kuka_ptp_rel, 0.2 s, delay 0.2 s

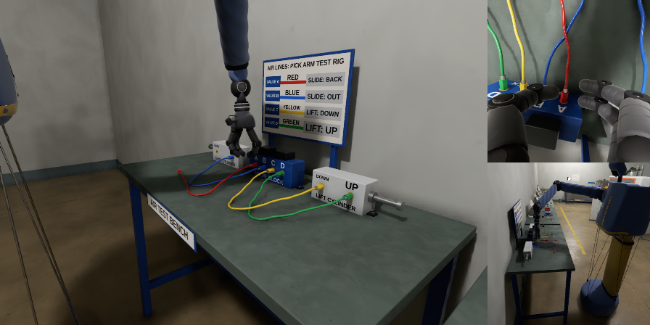R joints 99 26 -124 87 -65 6 55, 845 -211 89, 1 -10 -100, -9 99 -10, 31, tips 0 -27 159, 15 26 160, -15 27 160. Torso joints 847. Base. Camera 201 -1026 336, 60 76 -25, 79 -62 0

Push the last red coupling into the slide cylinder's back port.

PTP_REL {A1 0.72, A2 -1.61, A3 -0.94, A4 4.80, A5 2.50, A6 -1.06, A7 -8.45}
GRIP(29.9)
